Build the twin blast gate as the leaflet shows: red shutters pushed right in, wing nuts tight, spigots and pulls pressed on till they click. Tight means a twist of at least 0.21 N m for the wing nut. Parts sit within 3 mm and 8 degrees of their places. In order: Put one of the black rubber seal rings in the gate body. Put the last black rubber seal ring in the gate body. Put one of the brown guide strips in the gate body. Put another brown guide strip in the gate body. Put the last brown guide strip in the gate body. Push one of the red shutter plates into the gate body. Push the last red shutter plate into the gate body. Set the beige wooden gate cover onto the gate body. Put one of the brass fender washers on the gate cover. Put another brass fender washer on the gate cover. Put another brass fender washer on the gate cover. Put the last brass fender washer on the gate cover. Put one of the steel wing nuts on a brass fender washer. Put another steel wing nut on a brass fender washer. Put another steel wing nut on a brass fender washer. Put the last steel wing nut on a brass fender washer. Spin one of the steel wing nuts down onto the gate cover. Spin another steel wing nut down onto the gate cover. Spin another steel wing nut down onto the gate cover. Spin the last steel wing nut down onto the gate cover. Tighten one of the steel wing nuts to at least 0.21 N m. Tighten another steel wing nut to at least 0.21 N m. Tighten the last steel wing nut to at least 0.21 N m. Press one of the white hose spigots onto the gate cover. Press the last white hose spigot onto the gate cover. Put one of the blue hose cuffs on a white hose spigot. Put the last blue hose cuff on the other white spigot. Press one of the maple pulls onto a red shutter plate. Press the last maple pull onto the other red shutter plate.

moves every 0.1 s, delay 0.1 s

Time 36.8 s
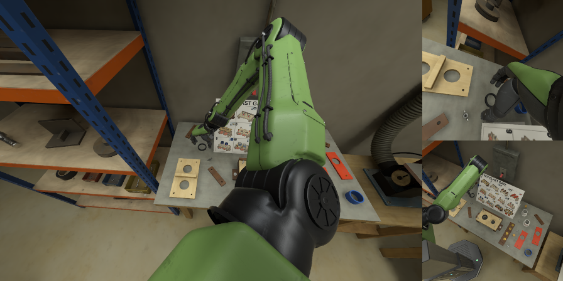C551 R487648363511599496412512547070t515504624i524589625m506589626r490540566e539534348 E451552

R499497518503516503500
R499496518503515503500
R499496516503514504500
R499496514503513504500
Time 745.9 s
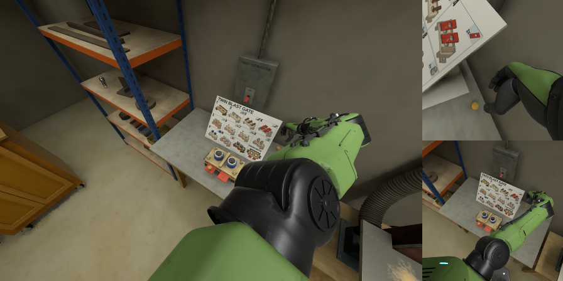C551 R612668390500600500493500600037t515521625i523573625m506573626r490540566e589575316 E451552

hold
R499502500
R500508500e500507500
R500516500e500516501
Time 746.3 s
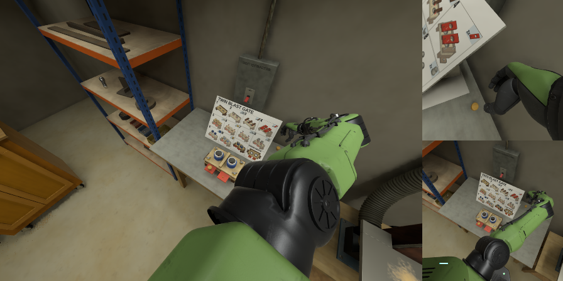C551 R612668390500600500493500600037t515521625i523573625m506573626r490540566e589575316 E451552

R500523501e500522500
R500527501e500526498
R500528500e500526498
R501525500e500524499
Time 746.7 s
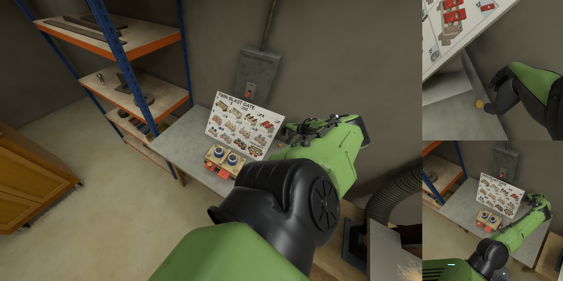C551 R611669390500600501493499600037t515521625i523573625m506573626r490540566e589574315 E451552

R501523501e500523500
R501520501e500520501
R500513501e499514503
R500505501
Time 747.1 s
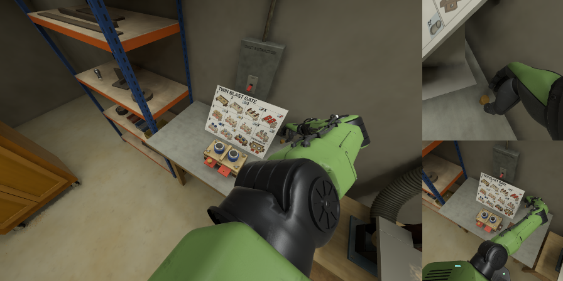C551 R612669390500600500493500600037t515521625i523573625m506573626r490540566e589575315 E451552

hold
hold
hold
hold
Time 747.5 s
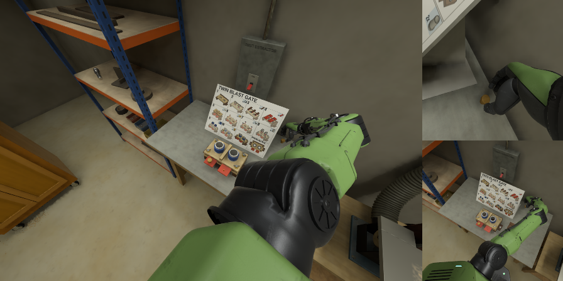C551 R612668390500600500493500600037t515521625i523573625m506573626r490540566e589575316 E451552

R500502500
R500507500e500507501
R500514500e500514501
R500518500e500518501
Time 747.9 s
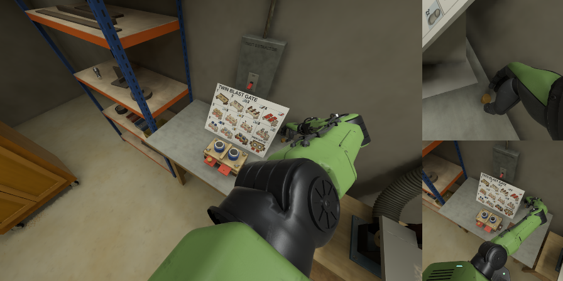C551 R612668390500600500493500600037t515521625i523573625m506573626r490540566e589574316 E451552

R500517500e500517500
R500510500e500510500
hold
R499499500
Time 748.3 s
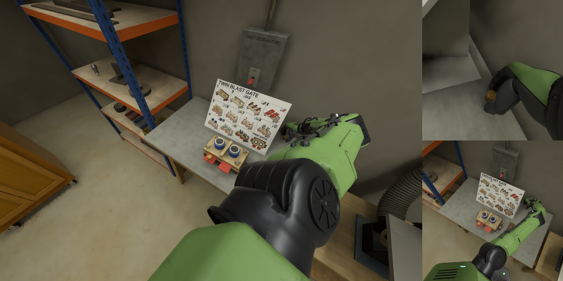C551 R612668390500600500493500600037t515521625i523573625m506573626r490540566e589575315 E451552

hold
hold
Rt500503500i500498500m500498500
Rt500506500i500495500m500494500
Rt500506500
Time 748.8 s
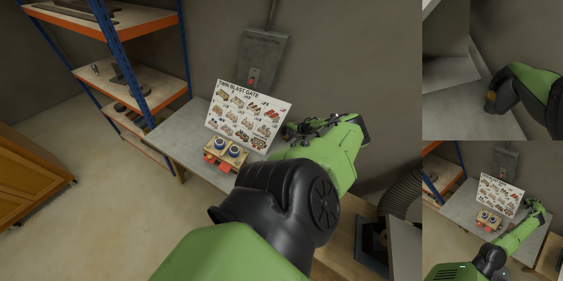C551 R612668390500600500493500600037t515521625i523573625m506573626r490540566e589575316 E451552

Rt500506500i500495500m500494500
Rt500505500i500495500m500494500
Rt500505500i500495500m500494500
Rt500505500i500495500m500494500
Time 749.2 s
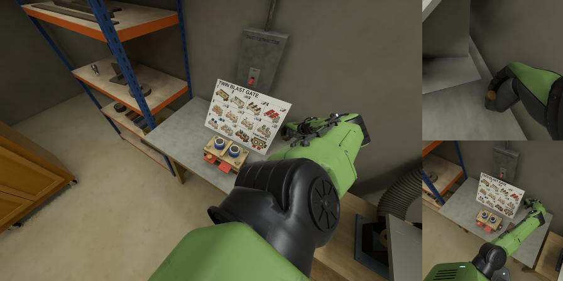C551 R612668390500600500493500600023t515528625i523567625m506565626r490540566e589575316 E451552

Rt500500499i500495500m500499499
Rt500503499i500499500m500497499
Rt500508498i500498499m500496498
Rt501512497m500495498r500500497
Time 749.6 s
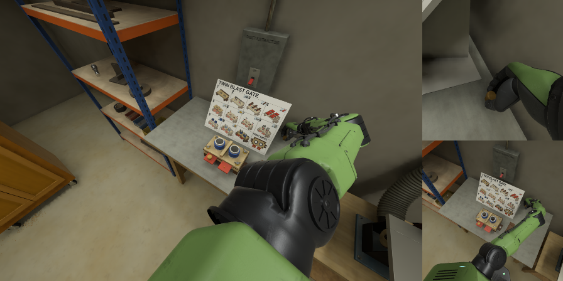C551 R612668390500600500493500600020t515528625i524562626m506563626r490540566e589575316 E451552

Rt501510498
Ri499497499r500500497
Rt500508498r500500497
hold
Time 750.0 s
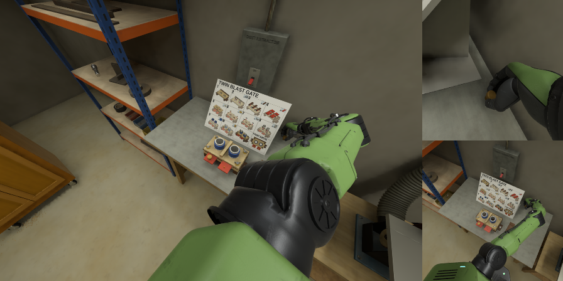C551 R612668390500600500493500600018t516530625i524563625m506563626r490540563e589575316 E451552

Rr500500497
hold
hold
Rr500501498
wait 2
R500499500
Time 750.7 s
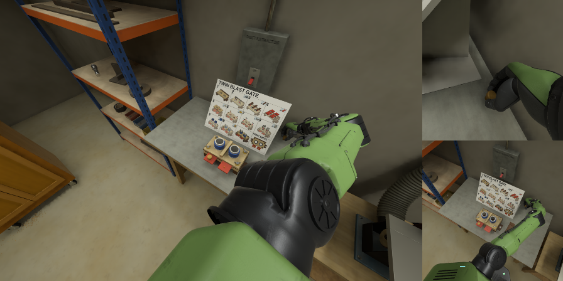C551 R612668390500600500493500600018t516530625i523563625m506563626r490541558e589575316 E451552

R500495500e500495500
R500488500e500488500
R500481499e500481500
R499476499e500477501
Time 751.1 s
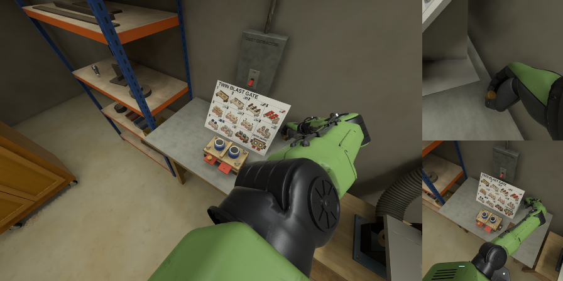C551 R612668390500600500493500600018t516530625i523563625m506563626r490541557e589576316 E451552

R499472499e500473502
R499472499e500474502
R500475499e500476501
R500476498e500477501
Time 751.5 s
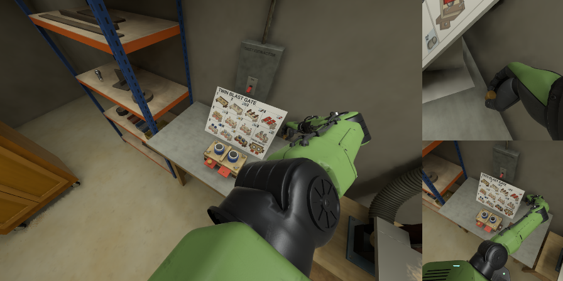C551 R612667390499600499492501600018t516530625i523563625m506563626r490541557e589575316 E451552

R499475498e500476501
R499475498e500476501
R499476498e500477500
R499476498e500477500
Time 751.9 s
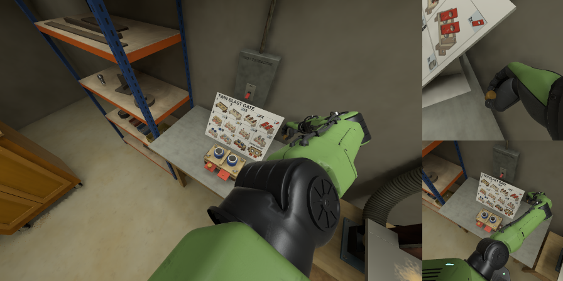C551 R612667390499600499492501600018t516530625i523563625m506563626r490541557e589574316 E451552

R499477499e500477500
R499481499e500480498
R499487498e501486498
hold
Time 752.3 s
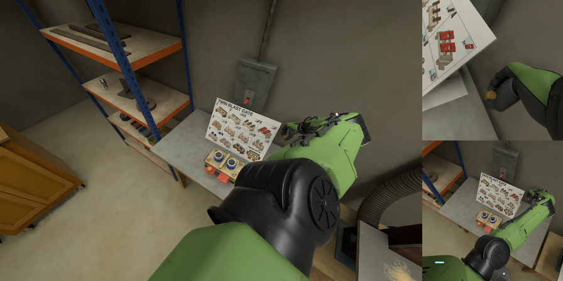C551 R612668390500600500493500600018t516530625i523563625m506563626r490541557e589575316 E451552

hold
hold
hold
hold
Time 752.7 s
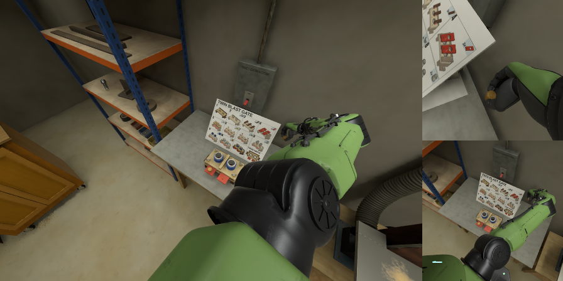C551 R612668390500600500493500600018t516530625i523563625m506563626r490541557e589575315 E451552

R499501495499499501500t500510497i500496499m500494498r500501500
R498504490497498502500t500513496i499494498m500493497r500501499
R498507483496496504500
R497508478495495506500
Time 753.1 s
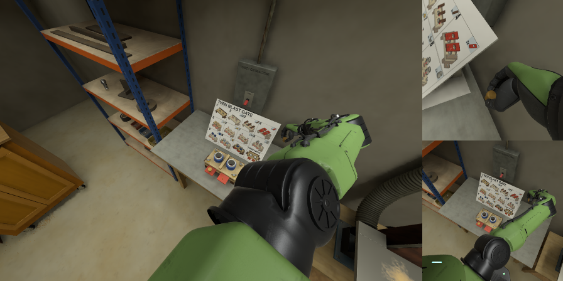C551 R611669387498600498491502600017t515531624i524563625m506563626r490542557e589575315 E451552

R496508474494494507500r499501499
R495508472494494508500
R493507472494494508500
R491507471494493508500
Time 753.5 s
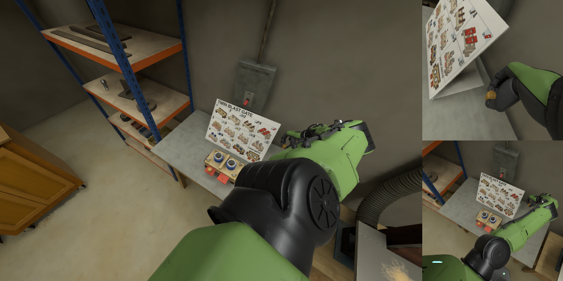C551 R609673376488599489482509598017t515530624i523563625m507563626r489543556e591577312 E451552

R488505473494493509500
R486503474495493510500
R484502475495492510500
R482501475496492510500t501514496m499492497
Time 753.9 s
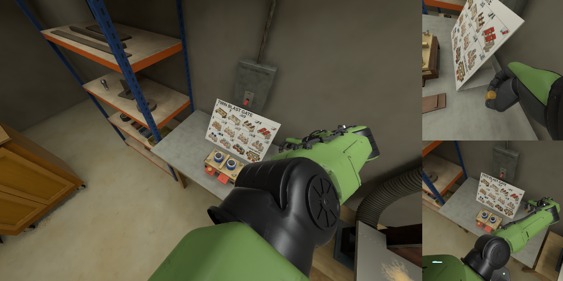C551 R603675364477595480470513595017t515530624i523563625m507563626r489543556e592579308 E451552

R479500478496492511500t501513497m499493498
R476499480497492511500
R475498482497491510500
R475498482497491510500
